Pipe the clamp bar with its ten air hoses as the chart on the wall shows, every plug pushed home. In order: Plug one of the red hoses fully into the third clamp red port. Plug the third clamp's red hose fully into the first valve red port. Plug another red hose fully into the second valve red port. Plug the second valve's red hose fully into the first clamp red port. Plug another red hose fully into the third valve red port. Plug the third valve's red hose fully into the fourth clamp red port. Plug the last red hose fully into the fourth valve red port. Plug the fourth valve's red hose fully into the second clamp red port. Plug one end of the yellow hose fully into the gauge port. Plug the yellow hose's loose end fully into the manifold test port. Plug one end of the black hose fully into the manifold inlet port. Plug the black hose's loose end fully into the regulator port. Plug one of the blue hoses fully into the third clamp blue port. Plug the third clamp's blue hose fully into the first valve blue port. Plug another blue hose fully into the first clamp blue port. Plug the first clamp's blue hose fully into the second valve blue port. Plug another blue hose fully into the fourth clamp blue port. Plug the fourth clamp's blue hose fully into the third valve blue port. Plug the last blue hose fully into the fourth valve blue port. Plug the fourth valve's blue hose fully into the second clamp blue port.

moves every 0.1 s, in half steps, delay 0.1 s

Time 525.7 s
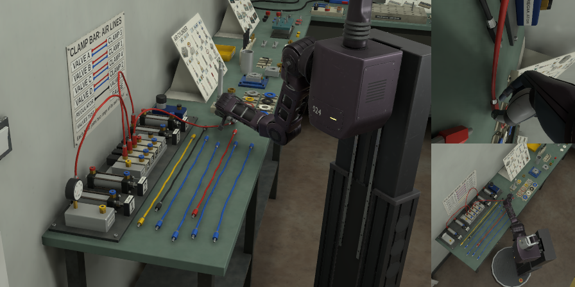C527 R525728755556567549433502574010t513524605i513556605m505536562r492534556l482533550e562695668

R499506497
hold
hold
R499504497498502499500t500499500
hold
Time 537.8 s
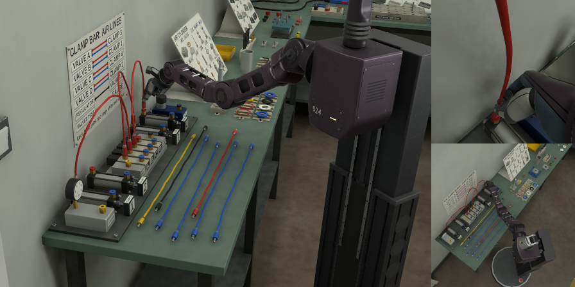C527 R444704744450586491481499598000t513532603i514546605m506537558r492534552l483533547e519670678

R502524497t504528486i506472484r500500498l500500498
R500528496t503525488i505474486m500500497r500500498l500500498
R500532496t503524489i505476487r500500498
R499536495t501522491i504477489m500500498r499500498l500501498
R499540495t501520492i504478490m500500498r499501498
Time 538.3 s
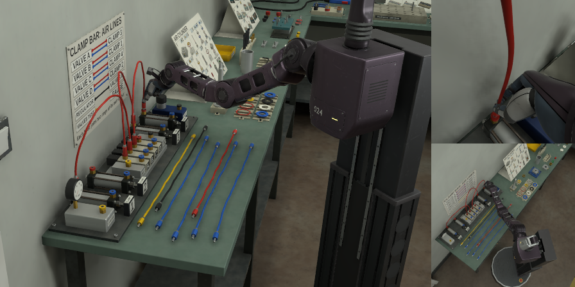C527 R445705745449586492482498598000t516532603i514547605m506537555r492534549l482533545e519669678

R499542495i504479490m500501498
R499544495t499519492l500501499
Rt498518493i503481491r500501499
hold
R495534492t498519492i503481491r500501499
R495520492i502480490r500501500
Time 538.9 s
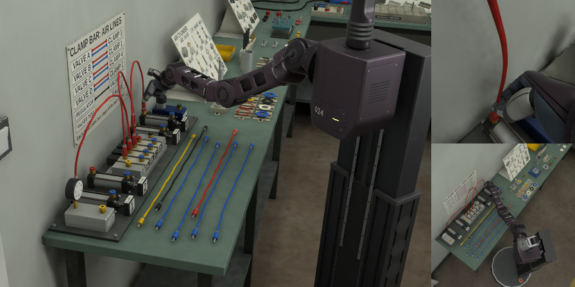C527 R445705745449585492482498598000t518531604i516547605m506538553r492535547l482535543e520669678

R495508492
R497500493t498520492
R497498493
R499498495
Rt499519492i503481491
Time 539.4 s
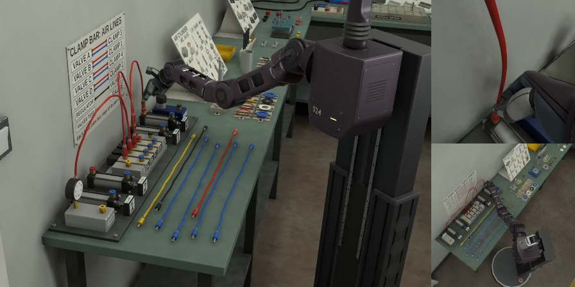C527 R444704744451586491481499598000t516531604i514546605m506538553r492536547l482535543e519670678

Rt499518493
Rt499517493i503483492
Rt499516494i503483493
Rt499511496i502489495m500500502r500500501l500500501
Rt498501499i500499499m500499503r500499503l500499502
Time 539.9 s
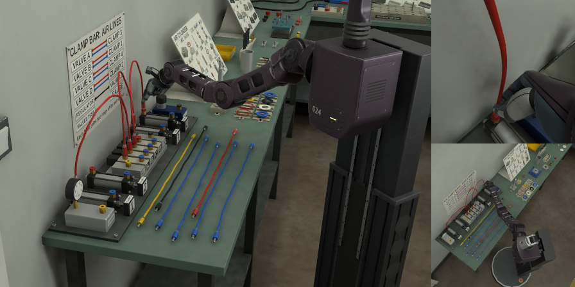C527 R444704744451586491481499598000t515531604i514547605m506538553r492536547l482535543e519670678

Rt498494500i499507500m500499508r500498507l501498506
Rt498493500i499507500m500499504l500499504
Rt498493501i499507501
Ri499503500m500500502r500500502l500500501
Rt500499500i500501500r500500502l500500501
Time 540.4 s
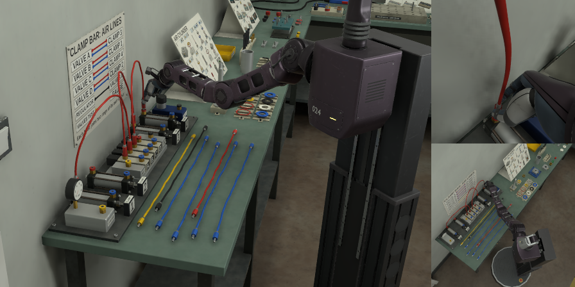C527 R444705744451587491481500598010t513523605i513555606m506537559r492534554l482533548e519670678

Rt500501500
R502498497m499500502l500500501
hold
Rl501500501
R503500499
hold
R501500498
R502500497
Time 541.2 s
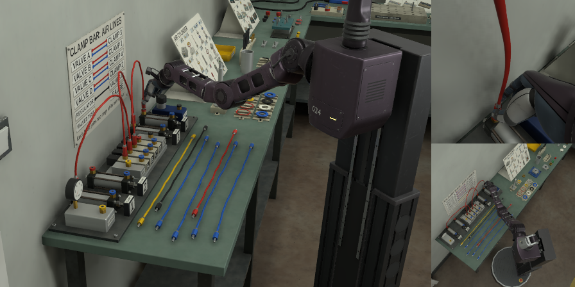C527 R444705744451587491481500598009t513524605i513555605m505536562r492534556l482533550e519670678

hold
hold
hold
R501492498t500505500i500495500
R499488497
R499488497t500505500i500495500
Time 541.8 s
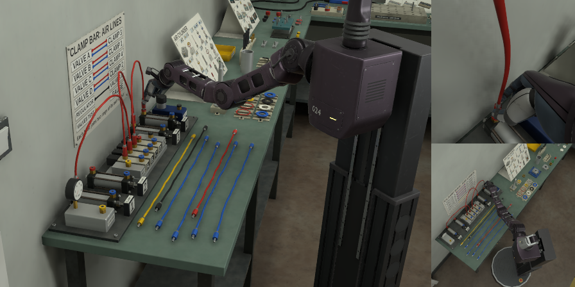C527 R444704744451587491481500598004t513527605i513552605m505537562r492534556l482533550e519670678

Rt500501500i500498500
Rt501511496i502489496m500500499r500500499l500500499
R502500497t503524489i505477489m501500497r500500497l500500498
R504504498t504531483i506471482
R504506498t504533481i507469480m500500497l501500498
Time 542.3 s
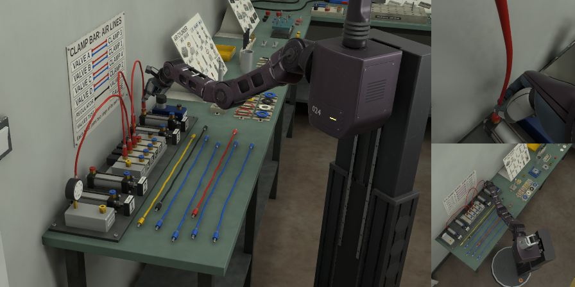C527 R444704744451586491481499598000t513532604i514547604m506537560r492534554l482533548e519670677

R501512498t504533480i507469479m500500497r500500498l501500498
R501516498t504532481i507469480r500500498
R501522498t504531482i506470481m500500497r500500498l500500498
R502526497t504529484i506471483r500500498l500500498
R500532496t503528485i505472484m500500498r500500498
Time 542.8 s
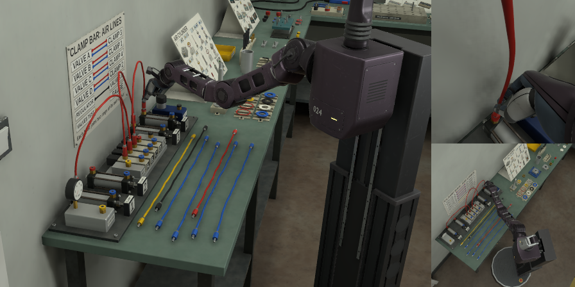C527 R444704744449586492481498598000t514532603i514547605m505537556r492534551l482533545e519669678

R500536496t503526487i505474486m500500498r500500498l500500498
R499540495t502525488i504475487m500500498r500500498l500501499
R499546495t502524488r500501498l500501499
R499546495t502524489i504476488m500501499
R499546495t501523489m500501499l500501499
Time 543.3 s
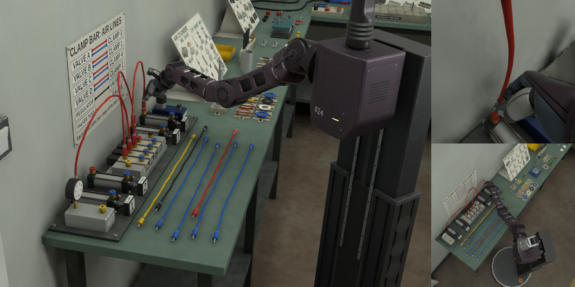C527 R445705744448585493482497598000t517533603i515548605m505537553r492534548l482534544e520669678

Rt500525488i505473486r499501499
Rt499526487i505473485
hold
Rt498526487i505477487r500501499
Rt497525488i504480489
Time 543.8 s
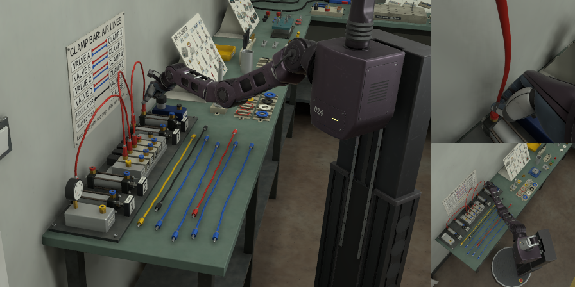C527 R445706745449586492482498598000t519532604i514543603m505538553r491535547l482535543e520669678

R497532493t497524489i504482490
Rt497523490i504483491
Ri503483491
Rt496522490
Ri503484492
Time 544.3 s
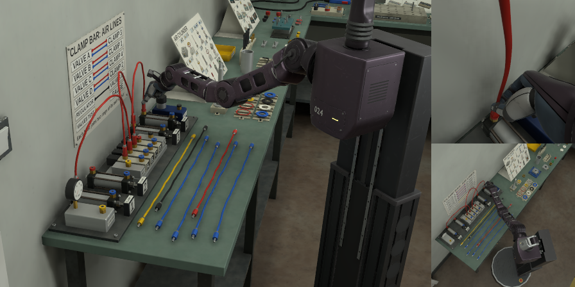C527 R445706745449586492482498598000t520532604i515543603m505538553r491536547l482535543e520669678

R497526493t496521491
R495514492t496520491i502485492
R495504492i502485493
R495498492
R496494495
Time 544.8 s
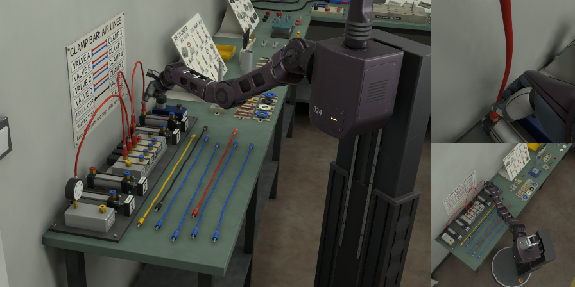C527 R445706744451586491481499598000t519532604i515544604m505538553r491536547l482535543e520670678

Rt497520492i502484492
R499494497t498520492
R502488497t499518493i502484493
R504486498t499514495i502488495
Rt499510497i502492497
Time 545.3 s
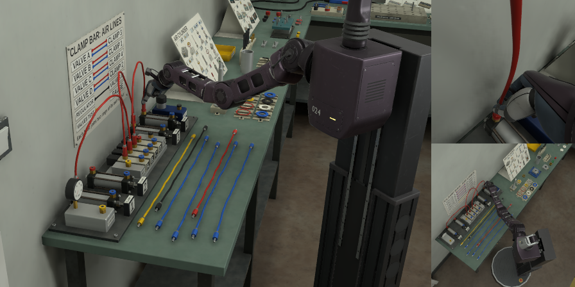C527 R444705744451587491481500598000t514531604i514546605m505538553r491536547l482535543e519670677

hold
R504490498
Ri501492497
Rt501512496i501491497
Rt501514495i501489496
Ri501488495
Rt501509496i501494497m500499502r500500501l500500501
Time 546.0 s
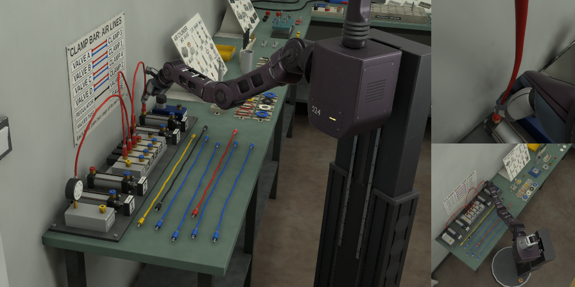C527 R444704744451587491481500598000t513532605i515544605m505538553r491536547l482535543e519670677

R507496500t500499499i499504500m500500504r500499503l501499505
R516490500t500493500i499510501m500498507r500498507l500499504
R524482503t500492500i498511501m500499507r500499505l501498506
R530480501t499492500i498509500
R531478500501498498500t500496500i499504500r500500502
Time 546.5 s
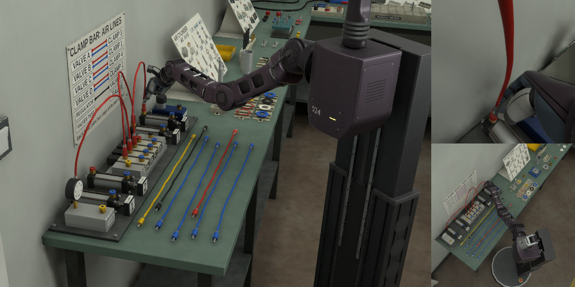C527 R447702745451586491481499598007t513525604i513554605m506536560r492534553l482533548e522672677

R538464495515494486500t500499500i500501500m500501501l500500501
R546444490531490474500r500500502
R550442483541486466500i500499500
R550448479546484462500r500500501
R554466476550484460500
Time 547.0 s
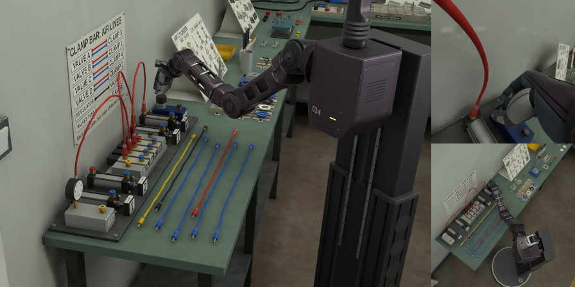C527 R458691743467594508473482595011t513523604i513556605m506537562r492534555l482533550e529679677

R559482475550482460500
R571506475547482460500e583538505
R581524474547482460500e599538501
R590544477541482462500e612538495
R598558479536480463500
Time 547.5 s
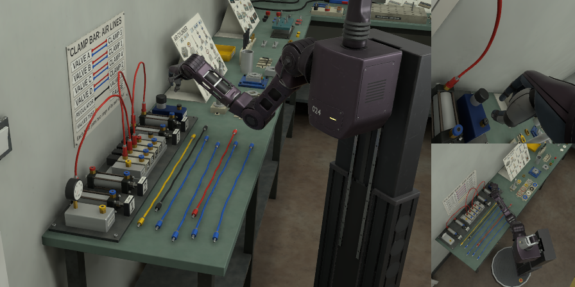C527 R476690739495589545449459576011t513523604i513555605m506537562r492534555l482533550e551688676

R604568482529478464500
R605570483524478463500
R609570485518476462500
R606564486512474461500
R603558487508470456500e616460513
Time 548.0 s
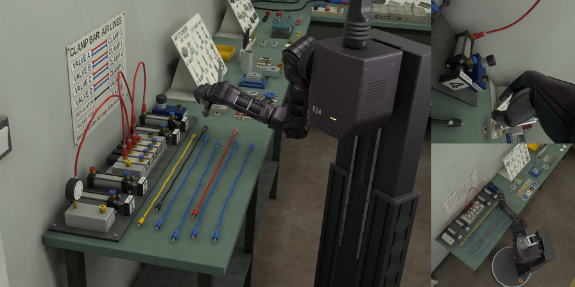C527 R503707736511576564423465554011t513523604i513555605m506537562r492534555l482533550e583690673

R595552489506468455500e605446523
R582546491503466455500e587440526
R565540492500468461500e564444526
R544536493500476469500e538458522
R524532495500484481500
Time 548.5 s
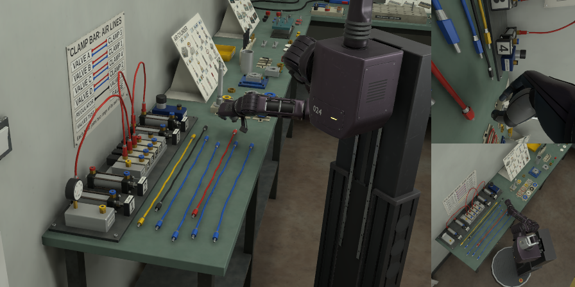C527 R525719734518568571404496528011t513523604i513555605m506537562r492534555l482533550e603677679

R509520496499492490500
hold
hold
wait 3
R497498498
hold
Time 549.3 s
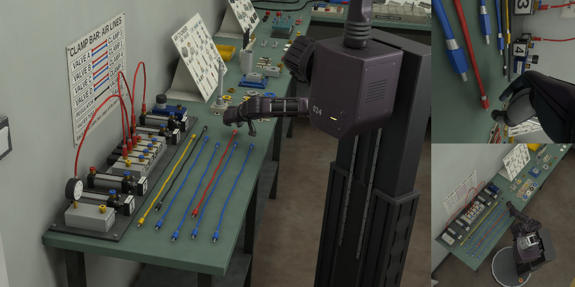C527 R527722734519567572403502523011t513523604i513555605m506537562r492534555l482533550e604676680

hold
hold
R500514496500502500500
R503526495500504500500
R503530495
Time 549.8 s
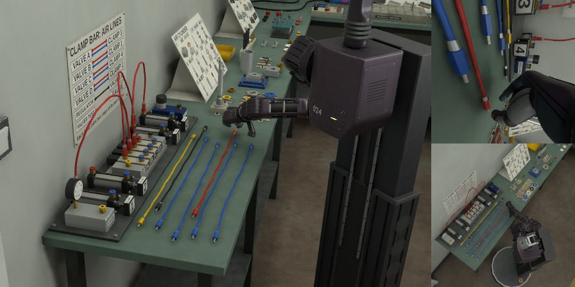C527 R527725733520567571403502525011t513523604i513555605m506537562r492534555l482533550e603677678

R500526496500502500500
R499518497
R499512497
R499506497
hold
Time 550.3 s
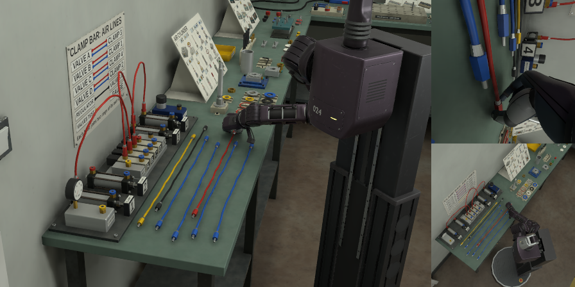C527 R527729733520567571403502525011t513523604i512555605m506537562r492534555l482533550e601680676

hold
R501504498t500504500i501495500
R502504497
Rt500504500
Rt500504500i501493500
Rt500504500
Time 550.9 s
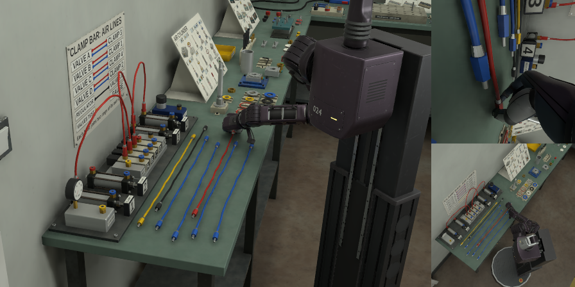C527 R527729733520567572403502525006t513527604i512554606m506537562r492534555l482533550e601680676

Rt500504500i501492499
Rt500507498i502488496
Rt502522490i505473487m500500498r500500498l500500498
Rt505534480i509462476m500500497
Rt506537477i509461474r500500497l501500498
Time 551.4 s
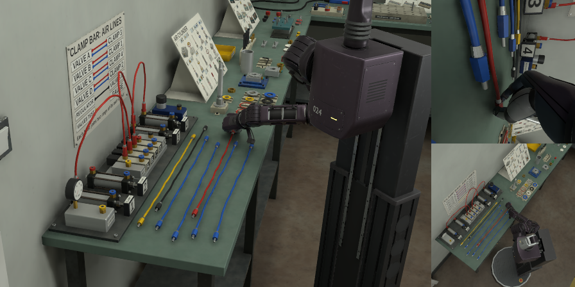C527 R526729733520567572403502525002t513530604i513550606m506537561r492534554l482533549e601680676

Rm500500497l501501498
Ri509461474r500500498
Rm500500497r500500498l500500498
Rt505534479r500500498l500500498
R501502498
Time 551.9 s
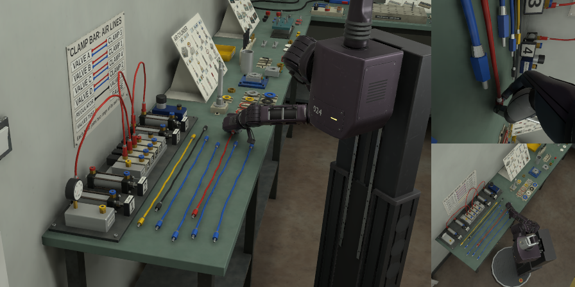C527 R527729733520567572403502525000t513532603i513551606m506537557r492534551l482533546e602680676

R501496498m500500498r500500498l500500498
R501486498
R501472498t504531481i508462476m500500498r500501498l500501498
R502472497t502524487i506469483m500500498r500501498
Rt501517493i504476489m500500498
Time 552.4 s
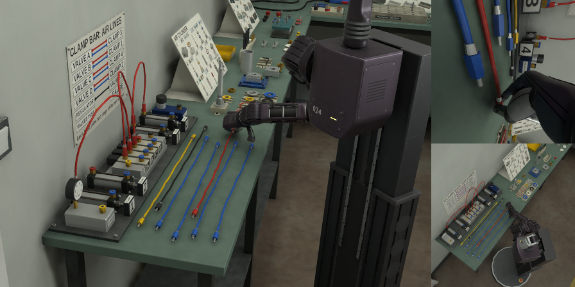C527 R527726733520567571403502525000t514532603i513551606m506537554r492534548l482534544e603678678

R499496497t501515494i504479491r500501499l500501499
Rt501517493m500501499
hold
hold
R499498497
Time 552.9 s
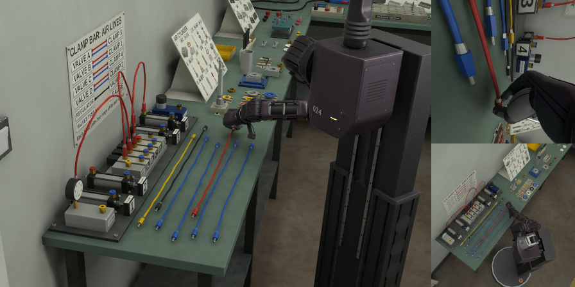C527 R527725733520567571403502525002t514530604i513550606m506538552r492535547l482535543e603678678

Rr499501500l502497503
hold
hold
hold
hold
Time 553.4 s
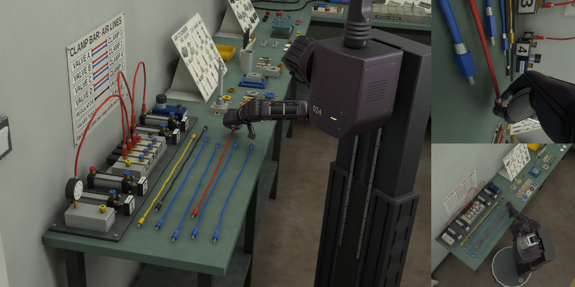C527 R527725733520567571403502525002t514530604i513550606m506538552r491536548l483532545e603678678

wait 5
R492478493493500508500
R485456486486500515500
R466436475477502523500
R449426465469502528500
R435418457464500530500
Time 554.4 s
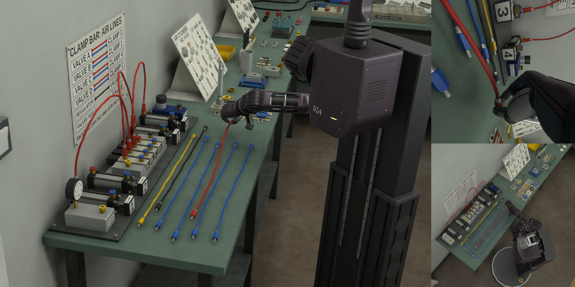C527 R520714728510579560404492527002t514530604i513550606m506538552r491536548l483532545e603674682

R429418455461500526500e465494531
R424420455459502522500e448502532
R420424455458502519500e435500538
R417428455458502517500e427490545
R413434458456504516500e420484548
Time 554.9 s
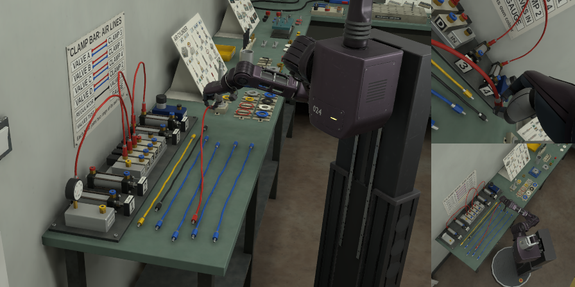C527 R501695717494596528407484532002t514530604i513550606m506538552r491536548l483532545e590672691

R409442457454506515500e412482543
R404452457452506514500e413468544
R403470456451508513500e419468535
R403486459448508513500e418488516
R404504462448510513500e421512495
